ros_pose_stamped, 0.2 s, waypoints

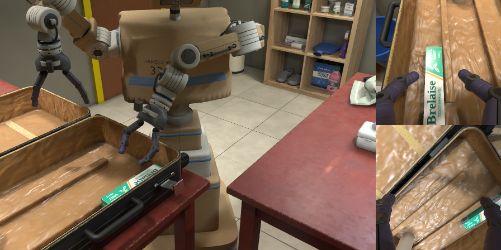R 369 -362 236, 0 0 -100, 0 100 0, 126, tips 0 -74 146, 0 74 147. L 525 -156 134, 44 -52 -73, -70 -71 8, 59, tips 0 39 146, 0 -37 146. Camera 1359 -72 689, -87 7 -49, 9 100 -1
right_pose: {position: {x: 0.3694, y: -0.3619, z: 0.2361}, orientation: {x: 0.000, y: -1.000, z: 0.000, w: 0.001}}
right_gripper: {position: 0.1261}
right_thumb: {thumb_x: 0.0000, thumb_y: -0.0744, thumb_z: 0.1461}
right_index: {index_x: 0.0000, index_y: 0.0737, index_z: 0.1467}
left_pose: {position: {x: 0.5247, y: -0.1556, z: 0.1336}, orientation: {x: 0.866, y: -0.340, z: 0.322, w: 0.173}}
left_gripper: {position: 0.0595}
left_thumb: {thumb_x: 0.0000, thumb_y: 0.0386, thumb_z: 0.1460}
left_index: {index_x: 0.0000, index_y: -0.0375, index_z: 0.1462}

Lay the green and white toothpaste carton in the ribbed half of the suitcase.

right_pose: {position: {x: 0.3695, y: -0.3619, z: 0.2362}, orientation: {x: 0.000, y: -1.000, z: 0.001, w: 0.000}}
right_index: {index_x: 0.0000, index_y: 0.0736, index_z: 0.1468}
left_pose: {position: {x: 0.5180, y: -0.1515, z: 0.1642}, orientation: {x: 0.867, y: -0.340, z: 0.320, w: 0.172}}
left_thumb: {thumb_x: 0.0000, thumb_y: 0.0394, thumb_z: 0.1460}
left_index: {index_x: 0.0000, index_y: -0.0378, index_z: 0.1462}
